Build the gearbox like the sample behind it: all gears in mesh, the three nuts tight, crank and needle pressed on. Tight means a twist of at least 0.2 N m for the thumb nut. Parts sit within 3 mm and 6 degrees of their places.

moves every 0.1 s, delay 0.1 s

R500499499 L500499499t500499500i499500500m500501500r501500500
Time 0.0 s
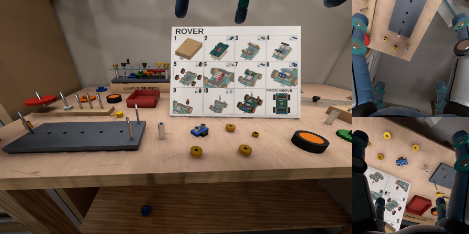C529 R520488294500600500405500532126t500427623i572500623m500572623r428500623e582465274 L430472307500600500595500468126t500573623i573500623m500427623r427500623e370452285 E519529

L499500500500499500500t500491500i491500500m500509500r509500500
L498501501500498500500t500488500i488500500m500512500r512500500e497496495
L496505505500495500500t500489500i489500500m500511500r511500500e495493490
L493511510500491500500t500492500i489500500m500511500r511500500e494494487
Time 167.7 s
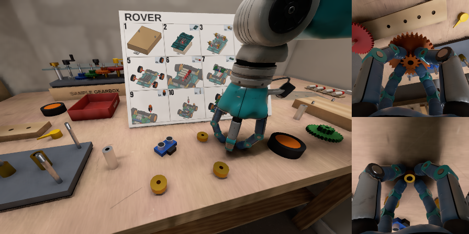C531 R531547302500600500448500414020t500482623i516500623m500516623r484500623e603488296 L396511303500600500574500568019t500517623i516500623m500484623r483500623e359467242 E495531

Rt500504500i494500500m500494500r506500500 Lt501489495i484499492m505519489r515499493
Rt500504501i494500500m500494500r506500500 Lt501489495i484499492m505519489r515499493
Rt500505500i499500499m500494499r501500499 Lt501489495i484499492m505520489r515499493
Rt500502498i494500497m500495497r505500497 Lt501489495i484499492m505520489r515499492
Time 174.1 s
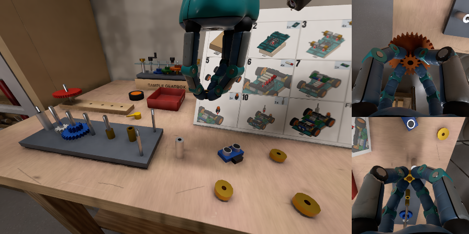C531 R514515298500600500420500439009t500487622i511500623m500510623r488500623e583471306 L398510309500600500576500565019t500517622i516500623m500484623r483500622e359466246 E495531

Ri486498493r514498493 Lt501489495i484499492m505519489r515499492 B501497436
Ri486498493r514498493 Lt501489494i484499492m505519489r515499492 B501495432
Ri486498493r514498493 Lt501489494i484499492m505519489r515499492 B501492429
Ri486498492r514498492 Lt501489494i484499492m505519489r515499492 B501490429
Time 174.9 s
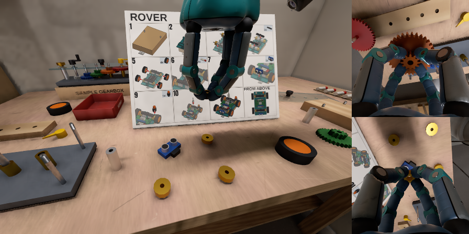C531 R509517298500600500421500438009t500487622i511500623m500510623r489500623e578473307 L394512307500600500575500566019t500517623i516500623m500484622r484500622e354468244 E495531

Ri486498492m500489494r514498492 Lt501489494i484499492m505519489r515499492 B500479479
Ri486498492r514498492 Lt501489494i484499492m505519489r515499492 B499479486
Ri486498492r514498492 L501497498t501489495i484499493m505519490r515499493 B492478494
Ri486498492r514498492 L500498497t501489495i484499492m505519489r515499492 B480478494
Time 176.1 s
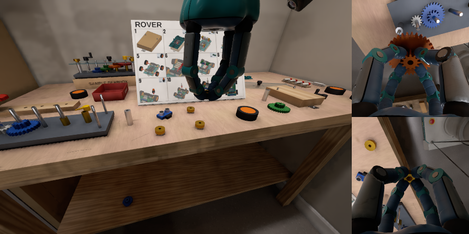C531 R509514292500600500422500437009t500487622i511500623m500510623r489500623e580470303 L394509300500600501574500568019t500517623i516500623m500484622r483500623e356465241 E495531

Ri486498492r514498493 Lt501489495i484499492m505519490r515499493 B498486484
R500500502i486498492r514498492 L500499502t501489495i484499492m505519490r515499493 B502486507
Ri486498492r514498492 L498498498t501489495i484499492m505519489r515499493 B502486530
Ri486498492r514498492 L498497495t501489495i484499492m505520489r515499493 B502486550
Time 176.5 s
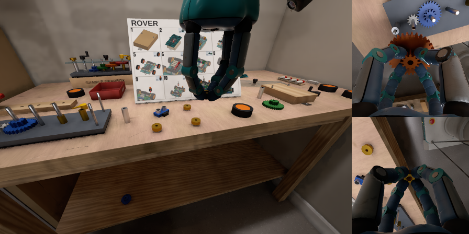C531 R513515298500600500423500437009t500487622i511500623m500510623r488500623e585471306 L398510305499600500573501568019t500517623i516500623m500484623r483500623e361465245 E495531

Ri486498492r514498492 Lt501489494i484499492m505520489r515499492 B502488559
R500499502i486498492r514498492 Lt501489494i484499492m505520489r515499492 B503489568
Ri486498492r514498492 L499499500t501489494i484499492m505520489r515499492 B503490574
Ri486498492r514498492 Lt501489495i484499492m505520489r515499493 B503493573
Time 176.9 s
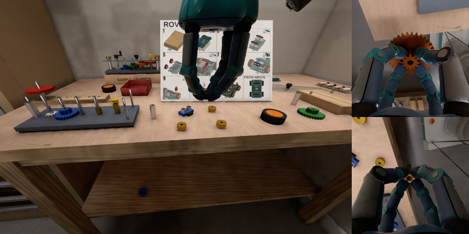C531 R513515296500600500424500435009t500487622i511500623m500510623r489500623e586471305 L397510300500600500572500570019t500517623i516500623m500484623r484500622e362465242 E495531

Ri486498492r514498492 Lt501489495i484499492m505520489r515499493 B502496564
Ri486498492r514498493 Lt501489495i484499492m505520489r515499493 B501498556
Ri486498492r514498493 Lt501489495i484499492m505520489r515499493 B501500546
Ri486498492r514498493 Lt501489494i484499492m505520489r515499492 B502502530
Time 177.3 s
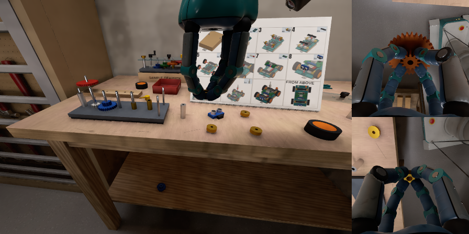C531 R510515298500600500422500437009t500487622i511500623m500510623r488500623e583471305 L394510305500600500574500567019t500517623i516500623m500484623r484500623e357466246 E495531

Ri486498492r514498492 L501499501t501489494i484499492m505520489r515499492 B501503515
R501499500i486498492r515498492 L502498502t501489494i484499492m505520489r515499492
Ri486498492r515498492 Lt501489495i484499492m505519489r515499493
Ri486498492r514498492 L500498498t501489495i484499492m505519489r515499493
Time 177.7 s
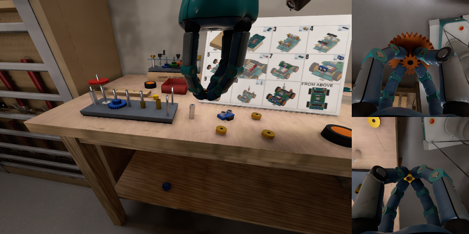C531 R509517295500600500422500438009t500487622i511500623m500510623r488500623e580474303 L394512304500600500574500567019t500516623i516500623m500484623r484500623e356468242 E495531

Rt500509495i486497492r514497492 Lt501489495i484499492m505520489r515498493
Ri486497492r514497492 Lt501489494i484499492m505520489r515498492
Ri486497492r514497492 Lt501489494i484499492m505519489r515498492
Ri486497492r514497492 Lt501489494i484499492m505519489r515498492
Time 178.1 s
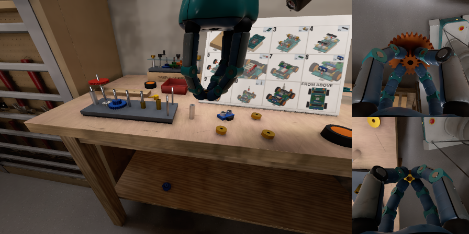C531 R509518296500600500422500438009t500488622i511500623m500510623r489500623e580474304 L394512304500600500574500567019t500516623i516500623m500484623r484500623e356468243 E495531

Rt500508496i486497492r514497492 Lt501489495i484499492m505519490r515498493
Ri486497492r514497493 Lt501489495i484499492m505519489r515498493
Ri486497492m499490495r514497493 Lt501489495i484499492m505519489r515498493 B500500500
Ri486497492r514497492 Lt501489494i484499492m505519489r515498492 B507500500
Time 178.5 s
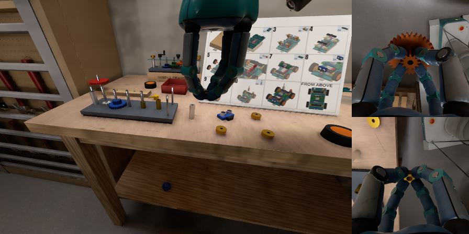C531 R509518296500600500422500438009t500488622i511500623m500510623r488500623e580474304 L394512304500600500574500567019t500517623i516500623m500484623r484500623e356468243 E495531

Ri486497492r515497492 Lt501489494i484499492m505519489r515498492 B520500500
Ri486497492m499489494r515497492 Lt501489494i484499492m505519489r515498492 B534500496
Ri486497492m499489494r514497492 L500501504t501489495i484499492m505519490r515498493 B546499491
Ri486497492m499489494r514497492 Lt501489495i484499492m505519490r515498493 B553498491
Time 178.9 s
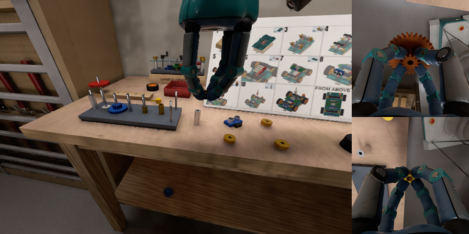C531 R511517298500600500421500438009t500488622i511500623m500510623r488500623e582473304 L396512307500600500575500567019t500516623i516500623m500484623r484500623e358467244 E495531

R500499500i486497492m499489494r514497492 Lt501489495i484499492m505519490r515498493 B555498491
Ri486497492m499489494r514497492 Lt501489494i484499492m505520489r515498492 B552498493
Ri486497492m499489494r514497492 Lt501489494i484499492m505520489r515498492 B543498494
Ri486497492m499489494r514497492 Lt501489494i484499492m505520489r515498492 B531497495
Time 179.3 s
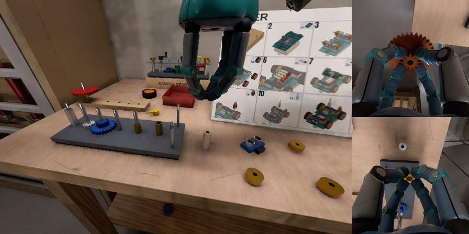C531 R510515302500600500422500438009t500488622i511500623m500510623r489500623e581471307 L395510311500600500574500567019t500516623i516500623m500484623r484500623e357466247 E495531

Ri486497492m499489494r514497492 Lt501489495i484499492m505519489r515498492 B516497497
Ri486497492m499489494r514497492 Lt501489495i484499492m505519489r515498492
Ri486497492m499489494r514497492 Lt501489495i484499492m505520489r515498493
Ri486497492m499489494r514497492 Lt501489494i484499492m505519489r515498492
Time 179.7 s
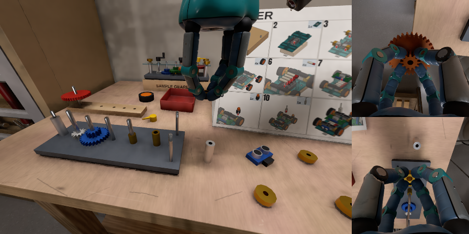C531 R512516295500600500422500437009t500488622i511500623m500510623r489500623e583473304 L397511303500600500574500567019t500517623i516500623m500484623r484500623e359467242 E495531

Ri486497492m499489494r514497492 Lt501489494i484499491m505519489r515498492
Ri486497492m499489494r514497492 Lt501489494i484499491m505519489r515498492
Ri486497492m499489494r514497492 Lt501489494i484499492m505519489r515498492
Ri486497492m499489494r514497492 Lt501489495i486499494m505519490r515498493
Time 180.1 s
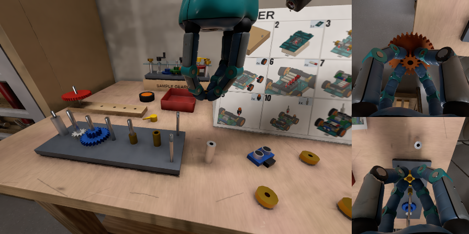C531 R512516295500600500422500437009t500488622i511500623m500510623r489500623e583473303 L397511303500600500574500567019t500516623i516500623m500484622r484500623e359467242 E495531

Ri486497492m499489494r514497492 Lt501489495i486499494m505519490r515498493
Ri486497492m499489494r514497492 Lt501489495i484499492m505519490r515498493
Ri486497492m499489494r514497492 Lt501489494i484499491m505519489r515498492 B500500500
R498498499i486497492m499489494r514497492 Lt501489494i484499491m505520489r515498492
